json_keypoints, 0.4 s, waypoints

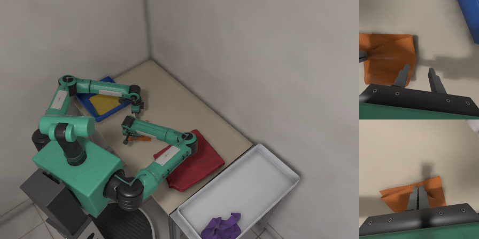R 485 94 23, 19 11 -97, -44 90 1, 2. L 621 164 57, 0 0 -100, 89 45 0, 45. Base. Camera -252 -698 1543, 52 33 -79, 53 -85 0
{"right": {"points": [461.4, 80.6, 139.5, 489.5, 83.7, 22.4, 480.0, 103.4, 22.6]}, "left": {"points": [621.2, 164.1, 177.3, 650.3, 178.9, 57.3, 592.2, 149.4, 57.3]}, "base": [0.0, 0.0, 0.000]}

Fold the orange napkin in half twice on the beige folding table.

{"right": {"points": [459.8, 82.1, 139.2, 491.7, 79.2, 22.2, 476.1, 111.5, 22.6]}, "left": {"points": [621.3, 164.1, 177.2, 650.3, 178.9, 57.2, 592.2, 149.4, 57.2]}}
